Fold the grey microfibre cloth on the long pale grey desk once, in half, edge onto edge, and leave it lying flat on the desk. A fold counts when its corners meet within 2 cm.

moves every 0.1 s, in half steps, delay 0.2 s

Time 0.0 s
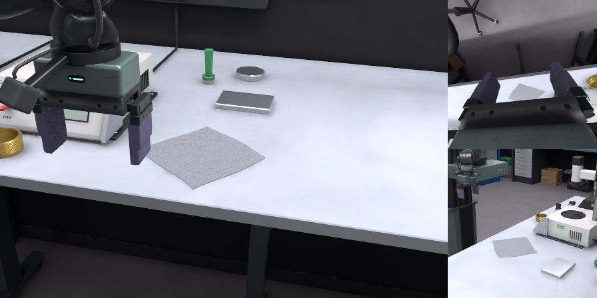C528 R465566368500600500402500521094e443517356

hold
R502500514500502500500
R505500534500506500500
R507500561500512500500
R508500584500518500500
R510500596500520500500
R511500599500520500500
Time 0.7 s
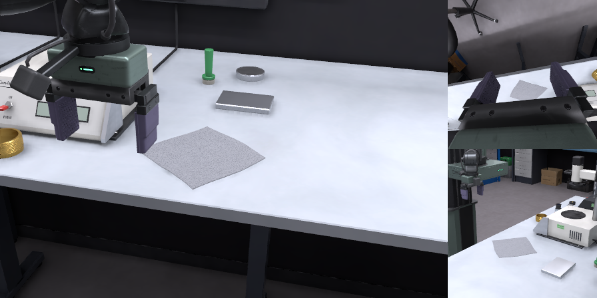C528 R466566378500600500404500527094e445517362

R511500599502520499500
R511500599502520499500
R513500599503520501500
R513500599501520502500
R510500598500520500500
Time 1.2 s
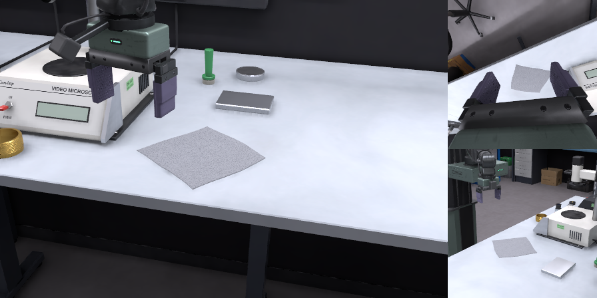C528 R471566407500600500412500547094e452517391

R510500598502520499500
R511500599502520499500
R513500599502520499500
R512500597500518500500
R510500598500518500500
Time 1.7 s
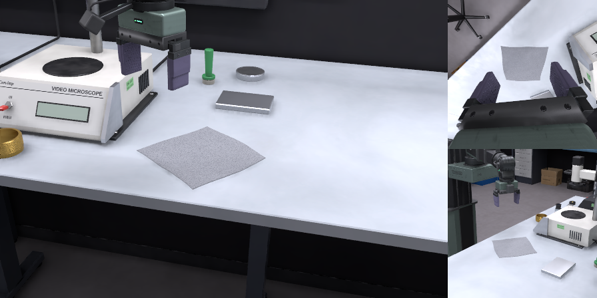C528 R474566435500600500423500563094e458517416

R511500593502518499500
R508500579502516499500
R506500559500512500500
R505500541500508500500
R503500522502504499500
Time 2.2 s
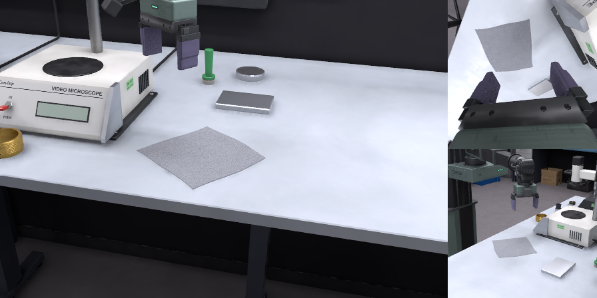C528 R477566457500600499433501574094e462517438

hold
hold
R500500500
hold
R500504500
R500512500e502512499
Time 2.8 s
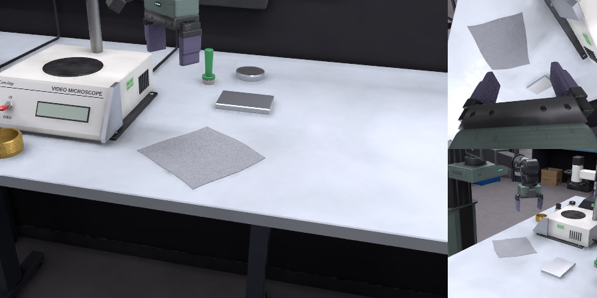C528 R478566460501600500435500576094e462517440

R500526500e502526499
R500538500e502538499
R500548500e502542499
R500558500e502544499
R500558500e500544500
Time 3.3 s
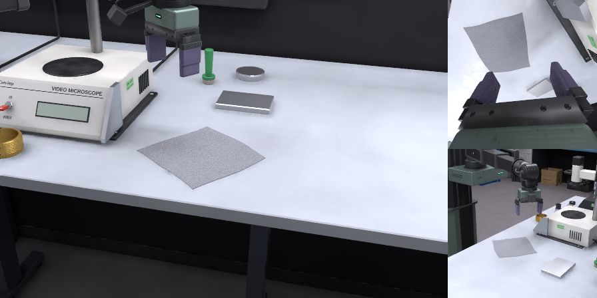C528 R478574460500600500435500576094e462525440

R500558500e500544500
R500556500e500544500
R500558500e500544500
R500556500e500544500
R500556500e500544500
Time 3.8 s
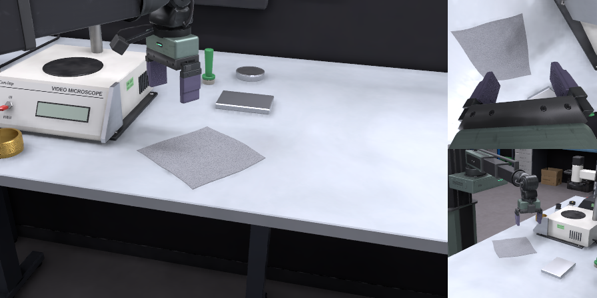C528 R478586460501600500435500576094e462538440

R500558500e500544500
R500556500e500544500
R500558500e500544500
R500554500e500544500
R500546500e500544500
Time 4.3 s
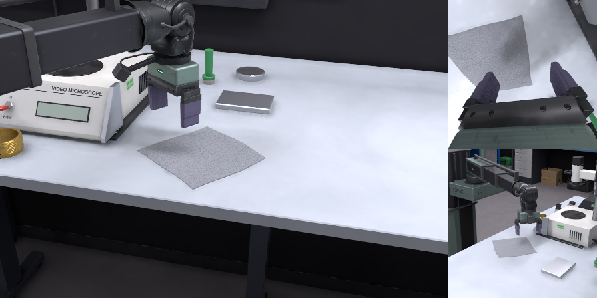C528 R478599460501600500435500576094e462550440

R500534500e501534502
hold
hold
hold
hold
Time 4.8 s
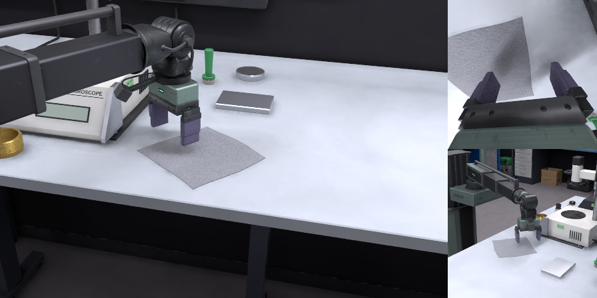C528 R478606460501600500435500576094e462557440

hold
R503500501501500502460
R506500505501500502460
R508500506500500500460
R510500505
R508500504
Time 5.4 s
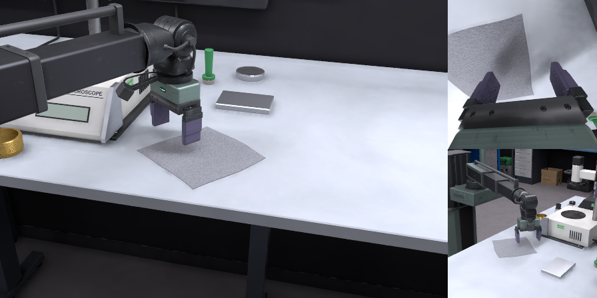C528 R479606461500600500435500576094e464557441

R505500503500500500460
R503500501500500500469
hold
hold
hold
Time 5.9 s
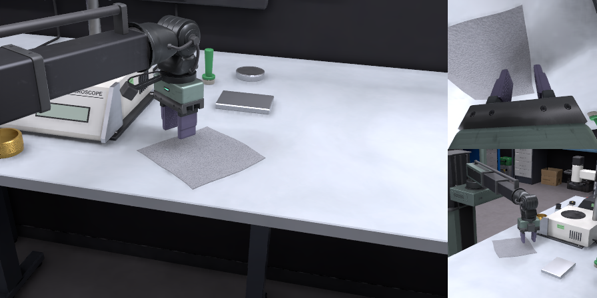C528 R480606461500600500435500576039e465557442

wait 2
R500504500
R500516500e501516502
R500526500e501526502
R500528500e501526502
R500516500e501516502
hold
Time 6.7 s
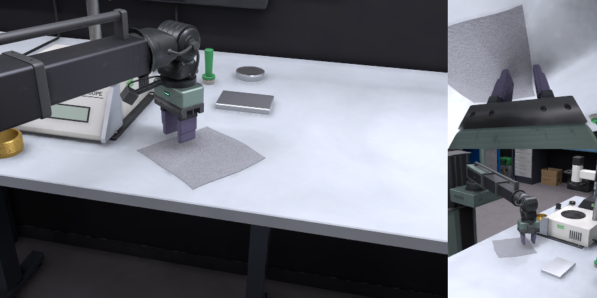C528 R480609461500600500435500576039e465561442

hold
R500500500
hold
hold
hold
R503502497500500500492
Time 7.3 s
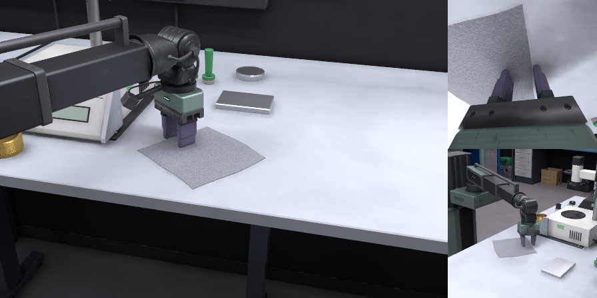C528 R480610461500600500435500576039e465562442

R505502496500500500484
R505500494
R505500494500500500490
R506500494500500500490
R505500496500500500490
R505502496500500500490
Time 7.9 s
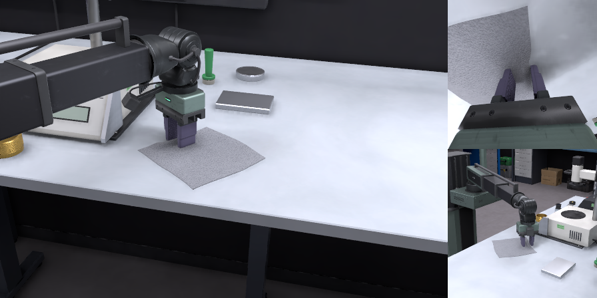C528 R481610460500600500435500576023e466562440

R505500496500500500490
R501500497500500500492
R500500500500500500494
R500500500500500500494
R500502500500500500491
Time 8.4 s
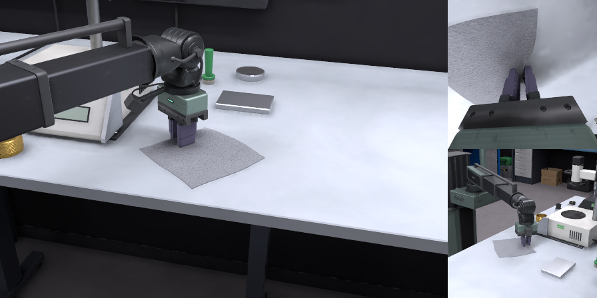C528 R482610459500600500434500576013e466562440

R500500500500500500491
R500500500503500503491
R500500500512500511500
R500498500521500521493
R502494499527500525495
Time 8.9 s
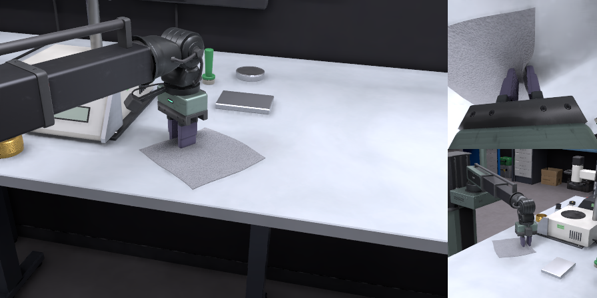C528 R482610459499600502434498576009e468562438

R505488496529500526500
R506484494527500525500
R509478489527500525500
R516474484527500525500
R521470479529500524500
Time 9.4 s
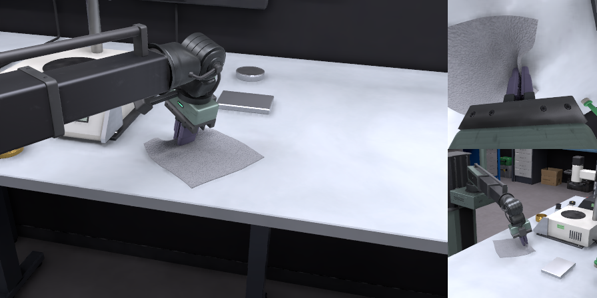C528 R483608458477594526438466571002e478562426

R525468473527500525500
R528468468524500524500
R526470471521500521500
R522476476518500515500
R513486488
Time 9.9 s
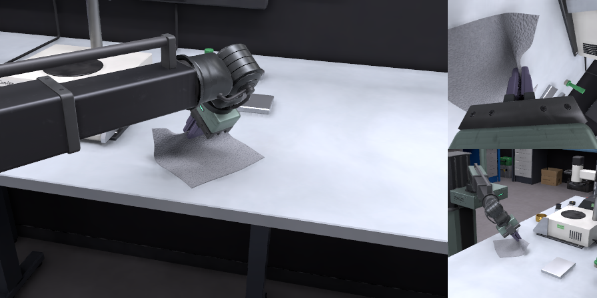C528 R489599451459577548449437559002e491562411

R505496496503500503500
hold
hold
hold
hold
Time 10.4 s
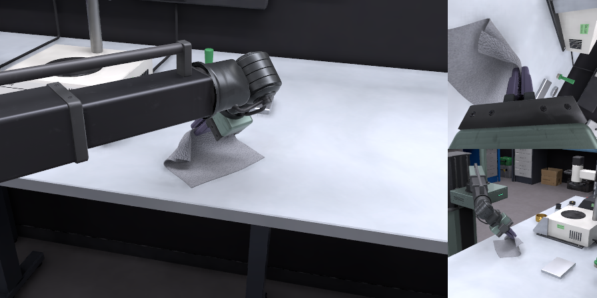C528 R492597448454572553453430554002e494562408

hold
hold
hold
hold
R511500488
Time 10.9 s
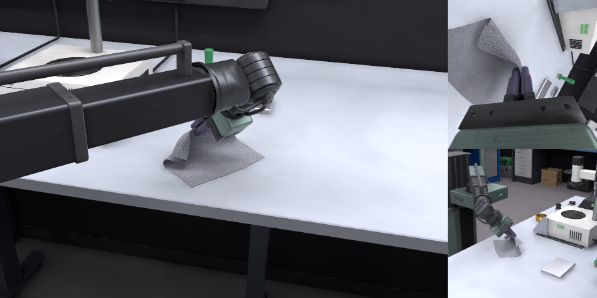C528 R492597448454572553453430554002e494562408

R523500474
R530506469494500495500
R530514469491500490500
R525522473486502488500
R524526476482502485500
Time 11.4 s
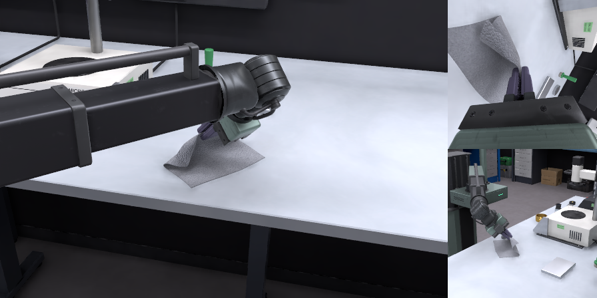C528 R496598443456574551451433556002e498562404

R519528481479500481500
R513524488479500481529
R506514494488500489500
hold
hold
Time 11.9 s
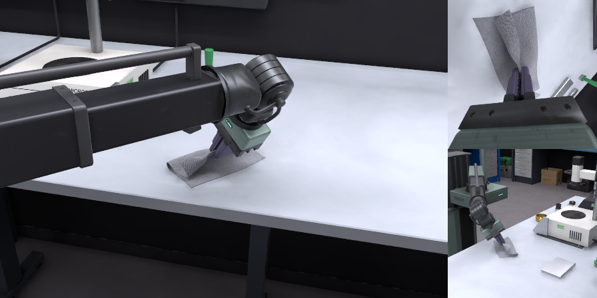C528 R501604438468587537444451566003e496562405

hold
hold
hold
R508496491503500501500
R515492482506500505540
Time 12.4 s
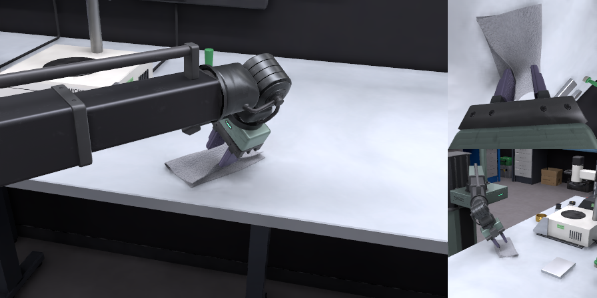C528 R501604438468587537443451566031e496562405

R520486477512500511540
R522478476518500517540
R519472479521500519540
R512474486520500517540
R505482494512500511534
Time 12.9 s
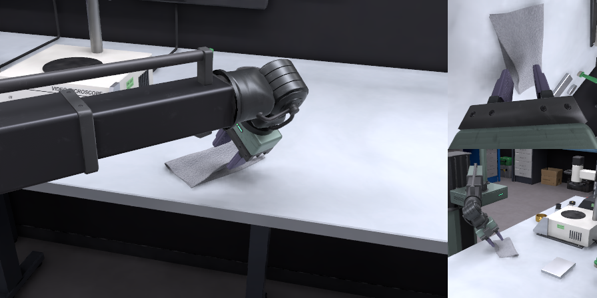C528 R505601433462581544447442562045e503562398

hold
hold
hold
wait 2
R500496500
R500486500e502486499
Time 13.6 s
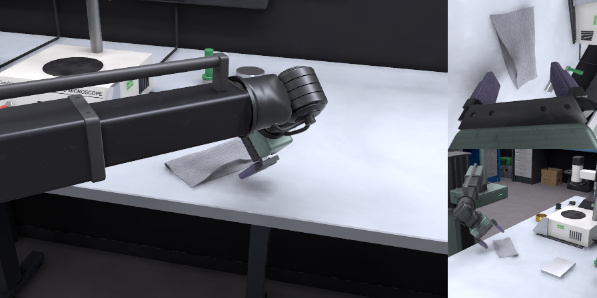C528 R507597431456573552452432556094e507562394

R500470500e502470499
R500456500e502460499
R500444500e503456497
R500444500e505456496
R500448500e502456499
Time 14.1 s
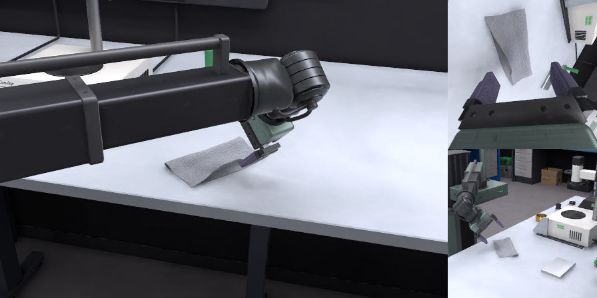C528 R507589431455573552453431555094e507553393

R501448502e502456499
R501446502e502456499
R500450500e500456500
R499458498e498456501
R500472500e497468503
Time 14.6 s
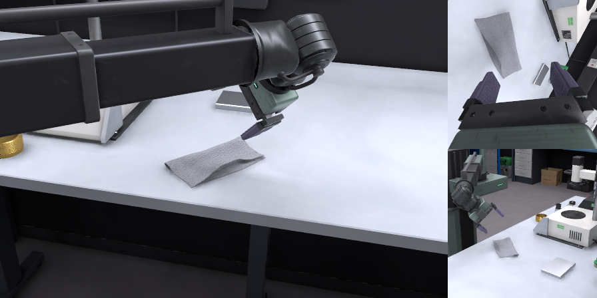C528 R507576431455572553453431555094e507541393

hold
hold
hold
hold
hold
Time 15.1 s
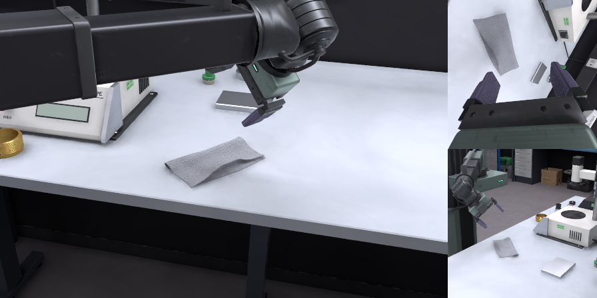C528 R507573431456573552452432556094e507537394

hold
hold
hold
hold
hold
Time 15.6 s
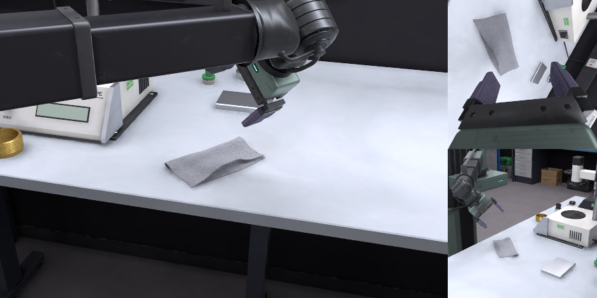C528 R507573431456573552452432556094e507537394

hold
hold
hold
hold
hold
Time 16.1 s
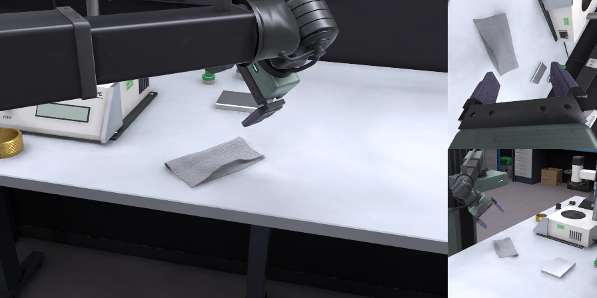C528 R507573431456573552452432556094e507537394

done
